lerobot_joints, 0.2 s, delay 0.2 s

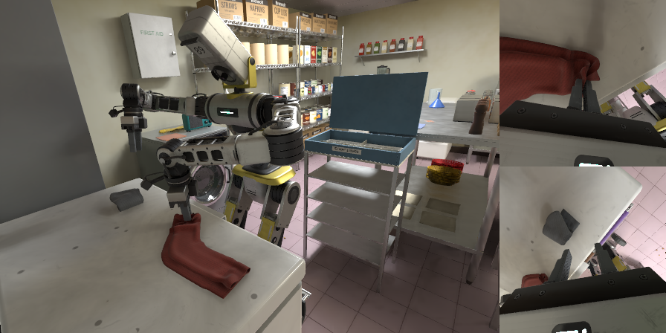R joints 103 68 -85 124 -82 93 -80, 374 -250 1031, 16 7 -98, -67 -72 -16, 44. L joints 85 39 -93 105 94 -81 21, 401 117 887, -12 -12 -98, -68 -71 17, 5. Torso joints 390. Base. Camera 717 721 1266, -66 -67 -34, -70 71 -6
{"right_j1.pos": 103.3, "right_j2.pos": 68.4, "right_j3.pos": -84.9, "right_j4.pos": 124.5, "right_j5.pos": -81.6, "right_j6.pos": 93.3, "right_j7.pos": -79.7, "right_grip.pos": 40, "left_j1.pos": 84.9, "left_j2.pos": 39.5, "left_j3.pos": -93.2, "left_j4.pos": 105.0, "left_j5.pos": 94.0, "left_j6.pos": -81.2, "left_j7.pos": 21.1, "left_grip.pos": 4, "t1.pos": 389.7, "forward.pos": 0.0, "left.pos": 0.0, "turn_left.pos": 0.0}

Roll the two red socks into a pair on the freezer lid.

{"right_j1.pos": 103.3, "right_j2.pos": 68.4, "right_j3.pos": -84.9, "right_j4.pos": 124.4, "right_j5.pos": -81.7, "right_j6.pos": 93.3, "right_j7.pos": -79.7, "right_grip.pos": 40, "left_j1.pos": 81.3, "left_j2.pos": 42.0, "left_j3.pos": -88.3, "left_j4.pos": 94.3, "left_j5.pos": 107.3, "left_j6.pos": -83.3, "left_j7.pos": 6.7, "left_grip.pos": 0, "t1.pos": 389.7, "forward.pos": -0.1, "left.pos": 0.0, "turn_left.pos": 0.0}
